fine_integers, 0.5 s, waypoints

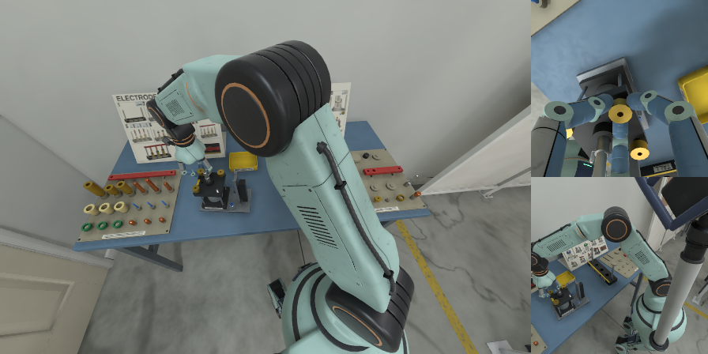R 492 237 1010, 0 -1 -100, 22 -98 0, 19, tips 0 -16 146, 16 8 146, -15 10 146. Base. Head -24 54. Camera 39 181 1520, 53 -24 -81, -41 -91 0
49206,23690,100970,31176,3451,-34,1854,0,-1601,14606,1562,839,14608,-1511,992,14628,0,0,0,-4194,9485

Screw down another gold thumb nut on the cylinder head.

49206,23688,100971,31164,3487,-41,3521,0,-2628,14653,2384,1323,14645,-2285,1344,14661,7,5,3,-4192,9485
